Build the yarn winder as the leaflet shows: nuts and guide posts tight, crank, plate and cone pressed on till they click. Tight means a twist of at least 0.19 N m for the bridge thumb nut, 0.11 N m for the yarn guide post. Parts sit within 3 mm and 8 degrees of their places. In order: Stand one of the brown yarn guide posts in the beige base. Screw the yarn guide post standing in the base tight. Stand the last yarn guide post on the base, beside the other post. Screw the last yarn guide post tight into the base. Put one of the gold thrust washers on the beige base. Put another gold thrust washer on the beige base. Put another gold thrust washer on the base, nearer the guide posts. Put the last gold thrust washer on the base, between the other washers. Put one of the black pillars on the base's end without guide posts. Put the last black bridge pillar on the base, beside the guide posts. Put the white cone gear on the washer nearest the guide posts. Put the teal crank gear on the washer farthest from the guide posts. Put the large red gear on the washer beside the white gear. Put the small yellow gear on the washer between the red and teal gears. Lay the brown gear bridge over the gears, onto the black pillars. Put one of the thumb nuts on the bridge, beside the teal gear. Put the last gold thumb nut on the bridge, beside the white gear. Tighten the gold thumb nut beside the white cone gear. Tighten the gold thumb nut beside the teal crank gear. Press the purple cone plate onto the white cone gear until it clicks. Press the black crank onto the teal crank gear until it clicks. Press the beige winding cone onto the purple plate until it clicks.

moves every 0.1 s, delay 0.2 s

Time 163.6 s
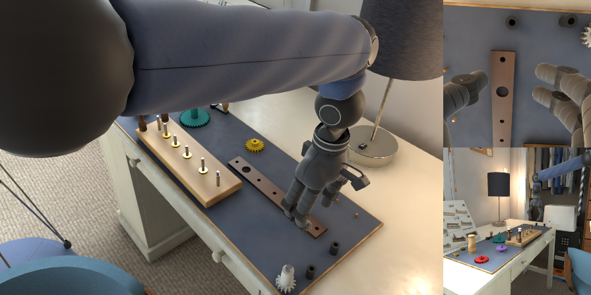C541 R548649367498600501421500438050t500457677i515529678m485529678e470524302

R519501485t500513500
R509499493t500502499i500497499m500497499
Rt500504499i500494499m500495499
Ri500499500m500499500
Rt500507499i500497500m500497500
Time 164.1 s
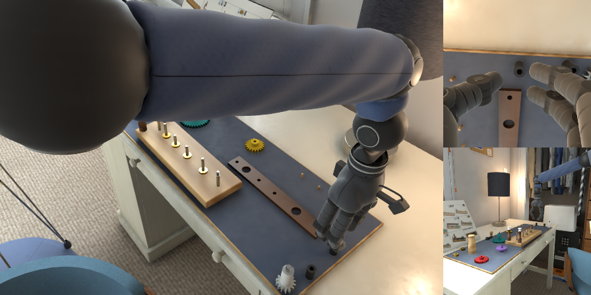C541 R559651358499600501421500438030t500471676i515523678m485523678e471526305

R499500501t500510497i500496498m500495498
R499507501t500499500i500501500m500501500
R498514501t500498502i500503501m500503501
R497518500
R498518500
